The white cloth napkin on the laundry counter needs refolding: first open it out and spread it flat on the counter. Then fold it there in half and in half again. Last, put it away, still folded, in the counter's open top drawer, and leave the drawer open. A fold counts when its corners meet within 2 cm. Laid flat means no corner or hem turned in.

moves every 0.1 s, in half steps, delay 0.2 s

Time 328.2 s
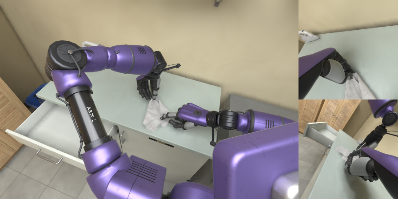C551 R557729383478596515421474555000t557636665i550692712m510571612r483565603l462565595e711646310 L518718437515594469541466415000t526429718i538408721m506412719r478412713l452409691e430591354

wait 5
R497500495
hold
hold
hold
Ri500500501
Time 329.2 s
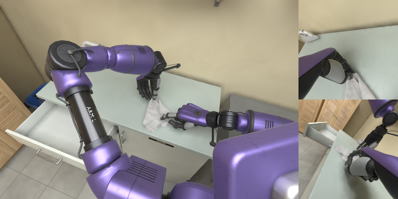C551 R557730383478596515421474555000t557636665i550692712m510571612r483565603l462565595e711647310 L518718437515594469541466415000t526429718i538408721m506412719r478412713l452409691e430591354

hold
R499502496
R499504496
hold
R499502496i500499500
hold
Ri500498500
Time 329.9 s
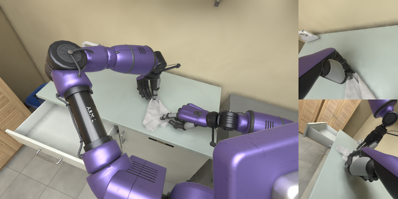C551 R557730383478596515421473555000t557636665i550693713m510571612r483565603l462565595e712648310 L518718437515594469541466415000t526429718i538408721m506412719r478412713l452409691e430591354

hold
R507500496 L507498498
R524500495 L524498496
R543500494 L543498496
R555502495 L555496495
R559502496e540484478 L559496496
R560502494e538476477 L559498496e566510538
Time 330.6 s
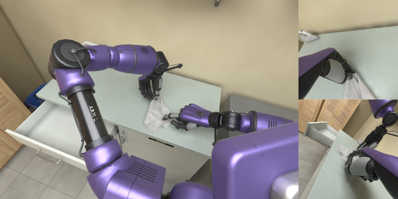C551 R562730382478596515421473555000t557636665i551693712m510571612r483565603l462565595e716647308 L523718437515594469541465415000t526429718i538408721m506412719r478412713l452409691e434590356

R560500494i500498501 L560498494
R560502492i500499500 L558500494
R560500494i500499500 L561496497
R560500494 L560496494
R560500494e527474479 L558498494e557528535
